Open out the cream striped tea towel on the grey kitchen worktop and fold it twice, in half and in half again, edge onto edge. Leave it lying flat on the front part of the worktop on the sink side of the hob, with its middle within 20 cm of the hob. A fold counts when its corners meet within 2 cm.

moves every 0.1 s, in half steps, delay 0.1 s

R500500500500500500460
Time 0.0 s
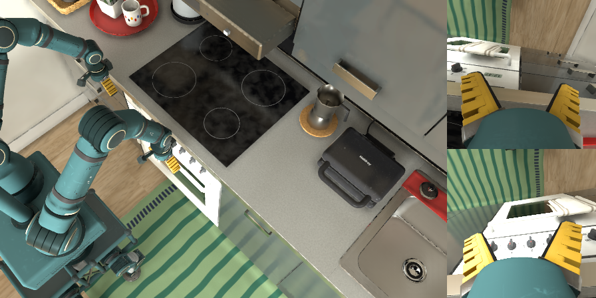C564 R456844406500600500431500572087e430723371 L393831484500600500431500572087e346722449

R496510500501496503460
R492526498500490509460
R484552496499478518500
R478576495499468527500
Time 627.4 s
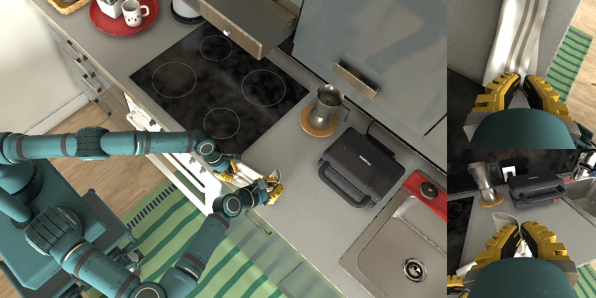C564 R551797360582534545551491414001e460774271 L517829385549585479453505412006e412766382

hold
hold
hold
hold
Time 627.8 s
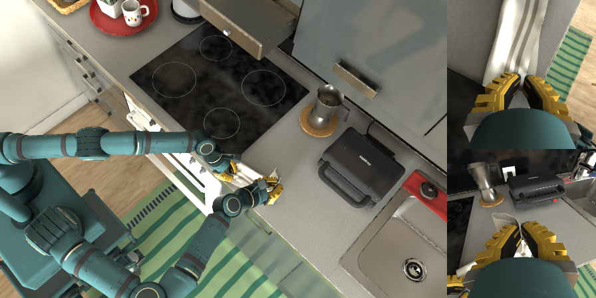C564 R551797360582534545551491414001e460774271 L517829385549585479453505412006e412766382

hold
hold
hold
hold
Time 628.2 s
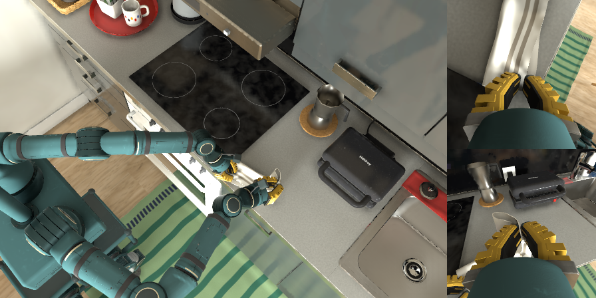C564 R551797360582534545551491414001e460774271 L517829385549585479453505412006e412766382

hold
hold
hold
hold
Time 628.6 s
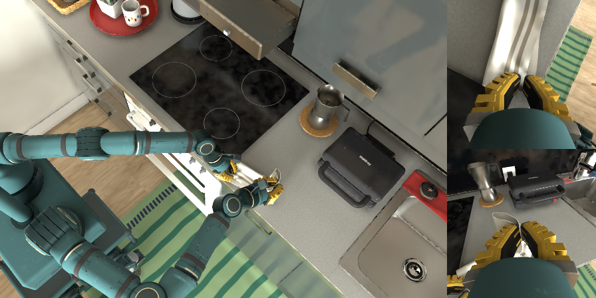C564 R551797360582534545551491414001e460774271 L517829385549585479453505412006e412766382

L502498501
L502494501500500500511
L500492500
L501490498
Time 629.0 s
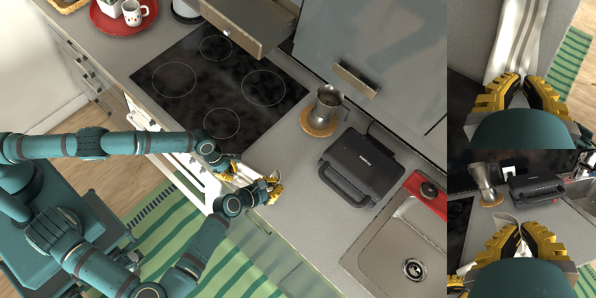C564 R551797360582534545551491414001e460774271 L517829385549585479453505412006e412766383

L499492497503500499500
L498494499
L498496499503502499500
L498498499503502499500
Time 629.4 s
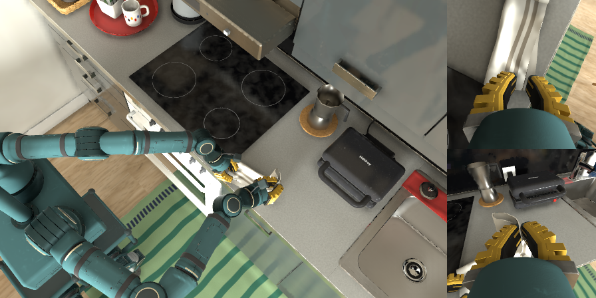C564 R551797360582534545551491414001e460774271 L517827385549585480453506412018e412764382

L500500500
hold
hold
hold
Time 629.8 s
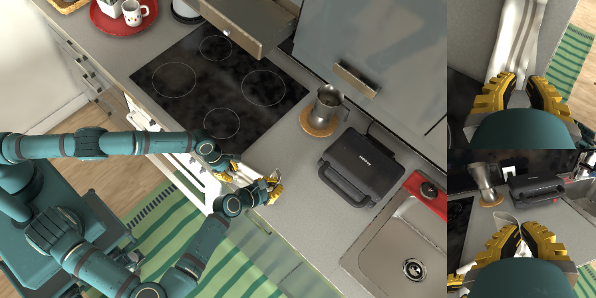C564 R551797360582534545551491414001e460774271 L517827384549585481453507412018e412764381

hold
hold
hold
hold
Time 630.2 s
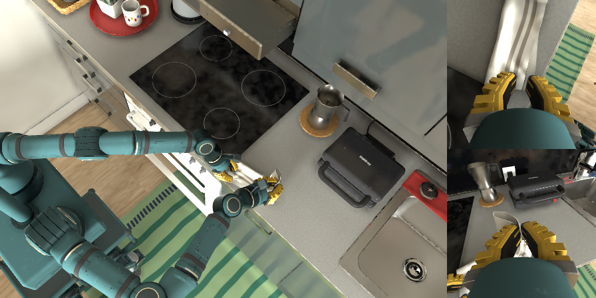C564 R551797360582534545551491414001e460774271 L517827385549585481453507412018e412764381

hold
hold
hold
hold
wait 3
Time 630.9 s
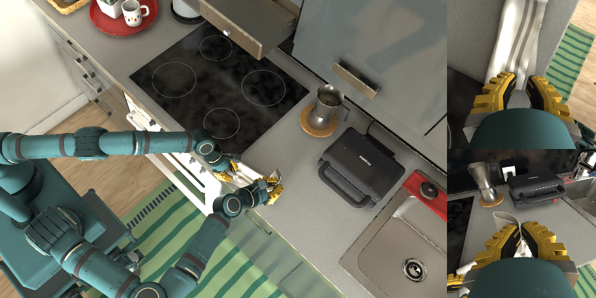C564 R551797360582534545551491414001e460774271 L517827385549585481453507412018e412764381

hold
hold
hold
hold
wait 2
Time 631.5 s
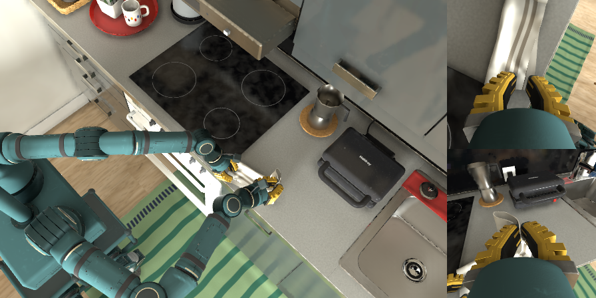C564 R551797360582534545551491414001e460774271 L517827385549585481453507412018e412764381

hold
hold
hold
hold
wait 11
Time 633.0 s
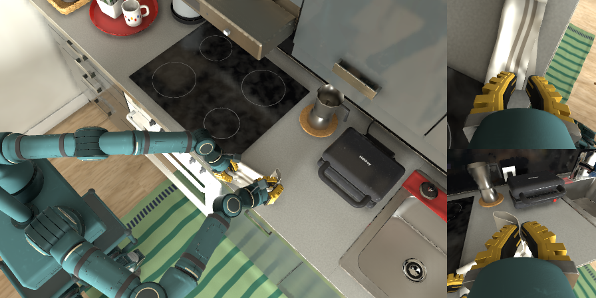C564 R551797360582534545551491414001e460774271 L517827385549585481453507412018e412764381

hold
hold
hold
hold
hold
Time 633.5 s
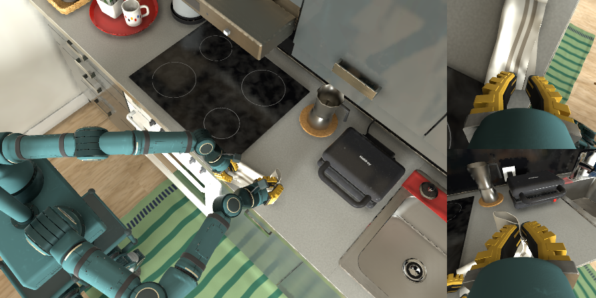C564 R551797360582534545551491414001e460774271 L517827385549585481453507412018e412764381

hold
hold
hold
hold
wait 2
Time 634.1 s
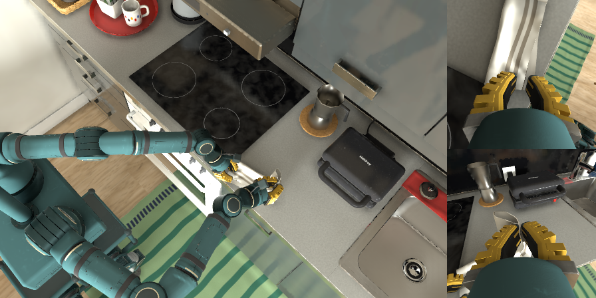C564 R551797360582534545551491414001e460774271 L517827385549585481453507412018e412764381

hold
hold
hold
hold
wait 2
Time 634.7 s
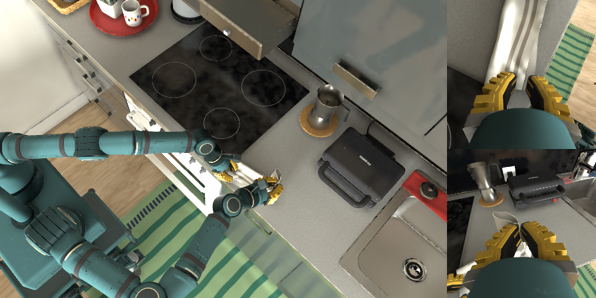C564 R551797360582534545551491414001e460774271 L517827385549585481453507412018e412764381

hold
hold
hold
hold
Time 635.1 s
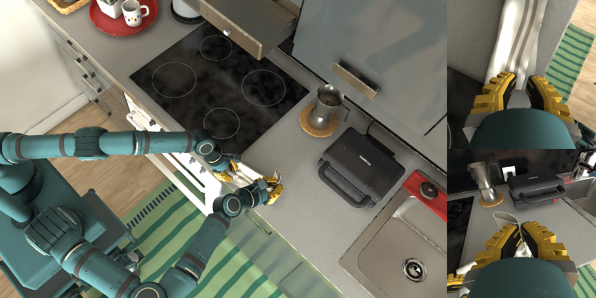C564 R551797360582534545551491414001e460774271 L517827385549585481453507412018e412764381

hold
hold
hold
hold
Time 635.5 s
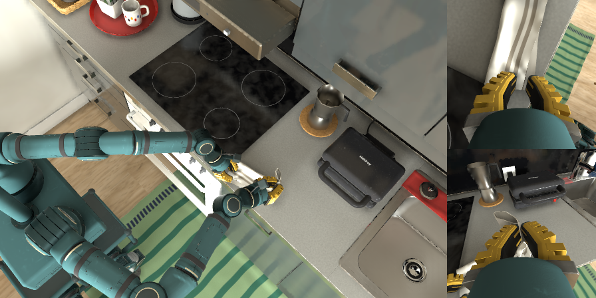C564 R551797360582534545551491414001e460774271 L517827385549585481453507412018e412764381

hold
hold
hold
hold
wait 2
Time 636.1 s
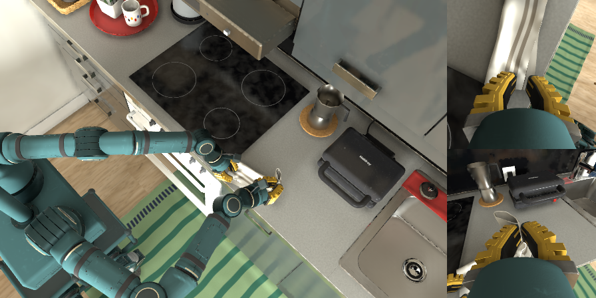C564 R551797360582534545551491414001e460774271 L517827385549585481453507412018e412764381

hold
hold
hold
hold
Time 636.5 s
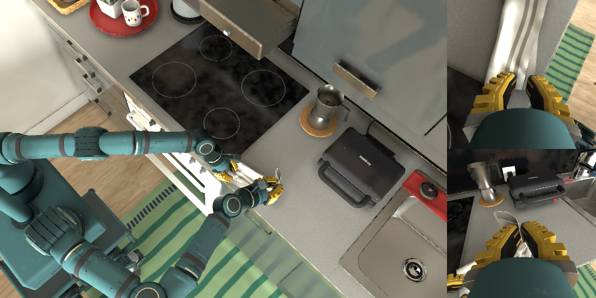C564 R551797360582534545551491414001e460774271 L517827385549585481453507412018e412764381

hold
hold
hold
hold
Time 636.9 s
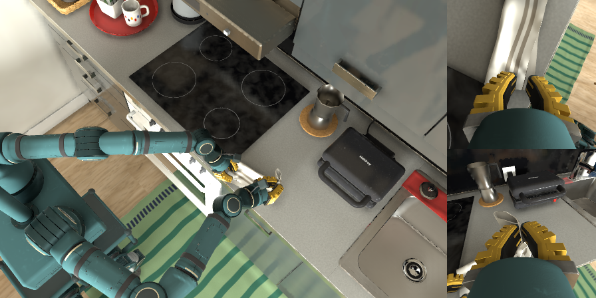C564 R551797360582534545551491414001e460774271 L517827385549585481453507412018e412764381

hold
hold
hold
hold
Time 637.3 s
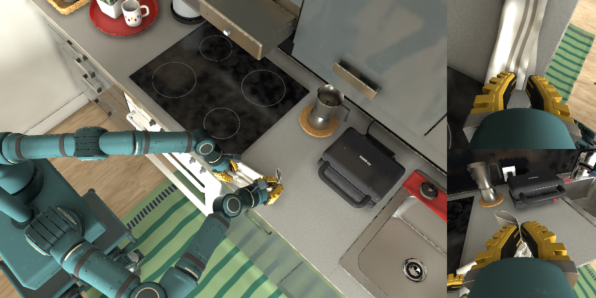C564 R551797360582534545551491414001e460774271 L517827385549585481453507412018e412764381

hold
hold
hold
hold
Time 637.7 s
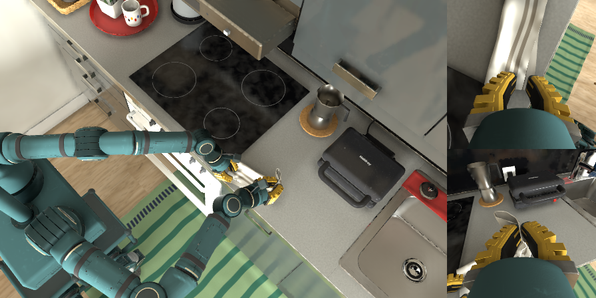C564 R551797360582534545551491414001e460774271 L517827385549585481453507412018e412764381

hold
hold
hold
hold
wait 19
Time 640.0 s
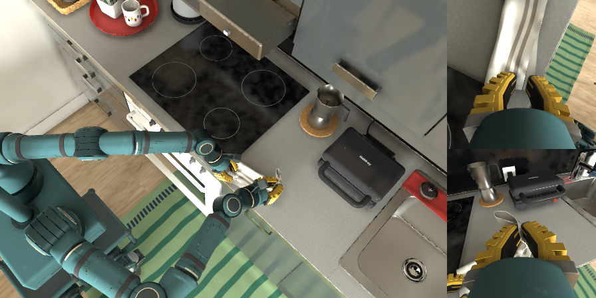C564 R551797360582534545551491414001e460774271 L517827385549585481453507412018e412764381

hold
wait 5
L499502497
L499504497
L500504496
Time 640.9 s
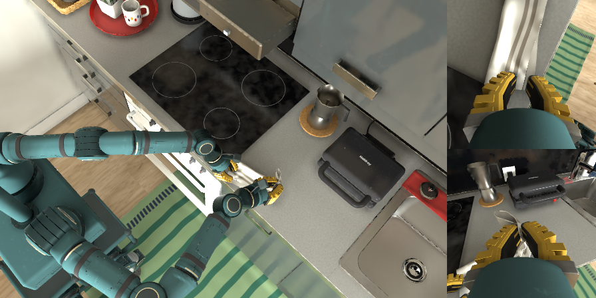C564 R551797360582534545551491414001e460774271 L516827384549585481453507412018e412764381

L500504496
hold
hold
hold
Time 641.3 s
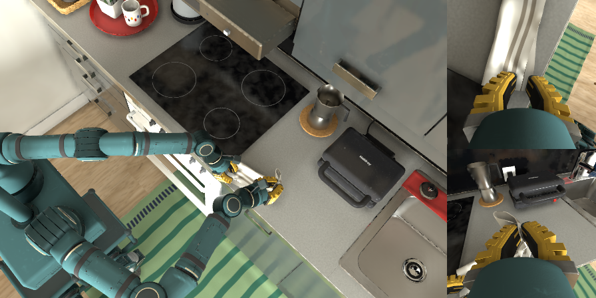C564 R551797360582534545551491414001e460774271 L516827384549585481453507412018e412764381

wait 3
L500502500
hold
L500504500
L500504500
L500504500
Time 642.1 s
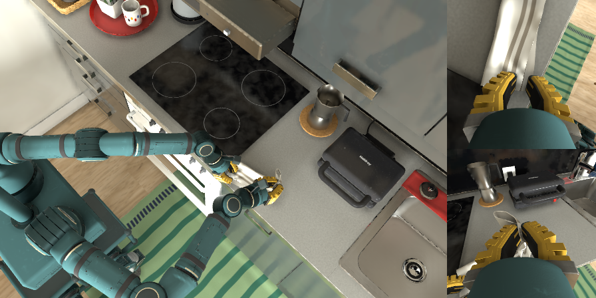C564 R551797360582534545551491414001e460774271 L516828384549585481453507412018e412765381

L500504500
hold
L500504500
hold
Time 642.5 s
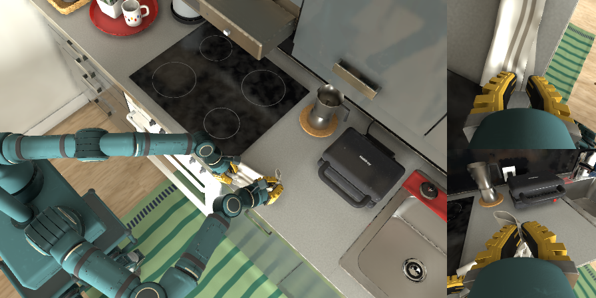C564 R551797360582534545551491414001e460774271 L516829384549585481453507412018e412765381

L500500500
hold
hold
hold
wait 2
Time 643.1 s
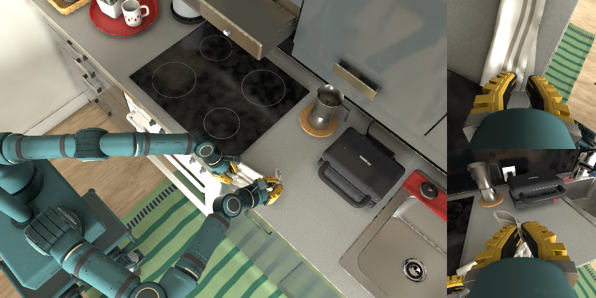C564 R551797360582534545551491414001e460774271 L516829384549585480453507412018e412765381

hold
hold
hold
hold
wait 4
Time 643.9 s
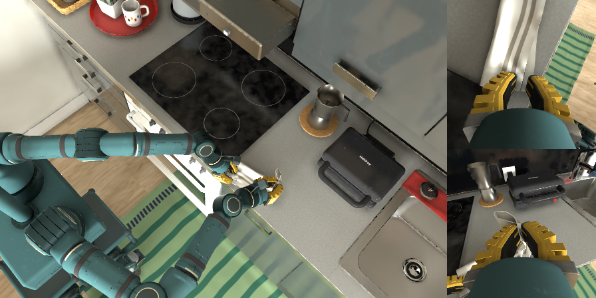C564 R551797360582534545551491414001e460774271 L516829384549585481453507412018e412765381

hold
hold
hold
hold
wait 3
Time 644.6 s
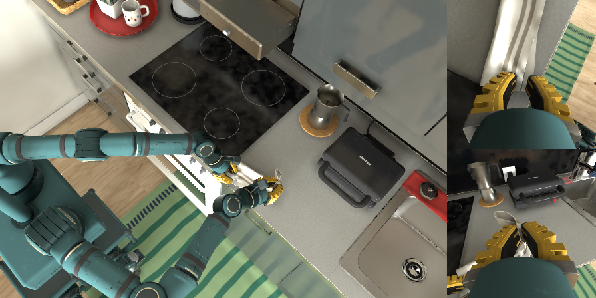C564 R551797360582534545551491414001e460774271 L516829384549585481453507412018e412765381

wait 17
L500502500500500500492
L498502499
hold
L497502496503500499500
L498502495
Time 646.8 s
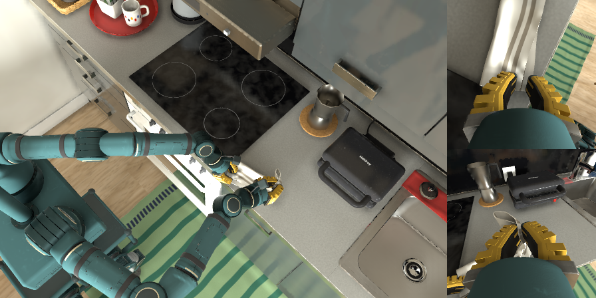C564 R551797360582534545551491414001e460774271 L516829383549585480453507412017e412765381

hold
L498502499
hold
hold
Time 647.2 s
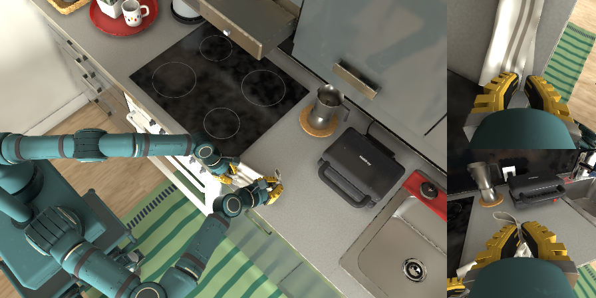C564 R551797360582534545551491414001e460774271 L516829383550585481453508412012e411764380

hold
L500500500
hold
hold
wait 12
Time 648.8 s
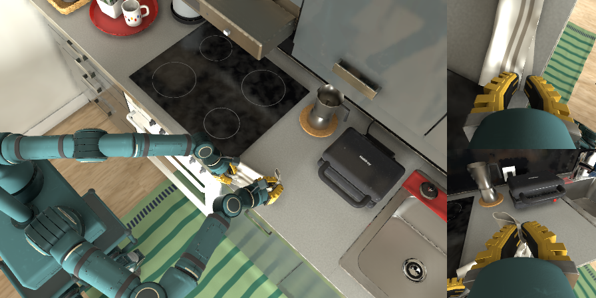C564 R551797360582534545551491414001e460774271 L516829383550585481453509412012e411764380

hold
hold
hold
hold
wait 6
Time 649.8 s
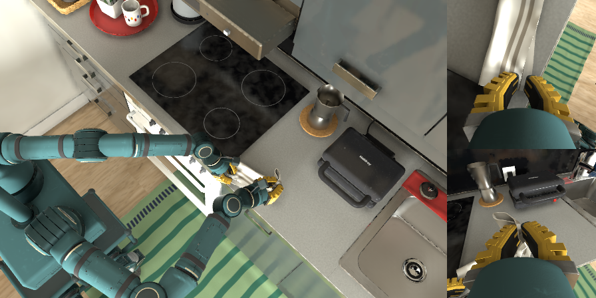C564 R551797360582534545551491414001e460774271 L516829383550585481453509412012e411764380

hold
hold
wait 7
L500502500497500501500
hold
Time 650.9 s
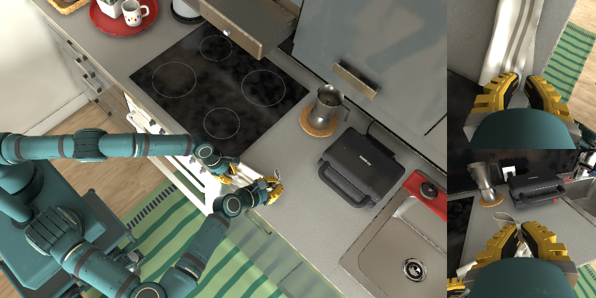C564 R551797360582534545551491414001e460774271 L516829383550585481453509412012e411764380

hold
L500502500
hold
hold
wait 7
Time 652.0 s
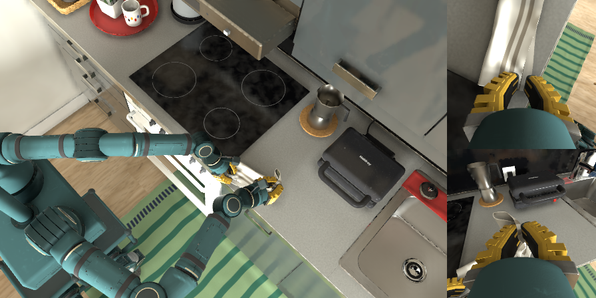C564 R551797360582534545551491414001e460774271 L516829383549585480453507412012e412764380

hold
hold
hold
hold
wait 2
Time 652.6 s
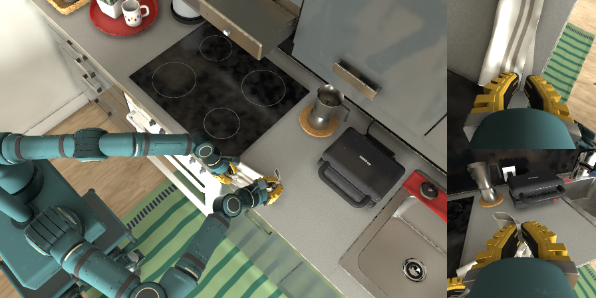C564 R551797360582534545551491414001e460774271 L516829383549585480453507412012e412764380

hold
hold
hold
hold
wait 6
